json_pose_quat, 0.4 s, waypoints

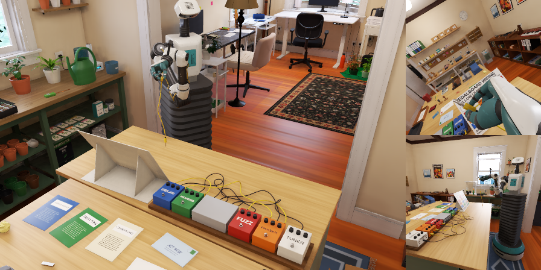R 465 -323 464, 92 -7 -39, -7 -100 0, 2, tips 15 34 124, 16 58 125, 7 44 64, -10 42 57, -21 41 52. Base. Camera 2085 -824 1051, -80 36 -48, 41 91 0
{"arm": {"position": [0.465, -0.323, 0.464], "rotation": [0.021, 0.833, -0.031, 0.552], "gripper": 0.002, "thumb": [0.015, 0.034, 0.124], "index": [0.016, 0.058, 0.125], "middle": [0.007, 0.044, 0.064], "ring": [-0.010, 0.042, 0.057], "little": [-0.021, 0.041, 0.052]}, "base": [0.000, 0.000, 0.000]}

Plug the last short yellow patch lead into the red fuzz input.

{"arm": {"position": [0.466, -0.322, 0.464], "rotation": [0.021, 0.834, -0.031, 0.551], "gripper": 0.000, "thumb": [0.016, 0.040, 0.123], "index": [0.017, 0.052, 0.123]}, "base": [0.022, 0.015, 0.000]}
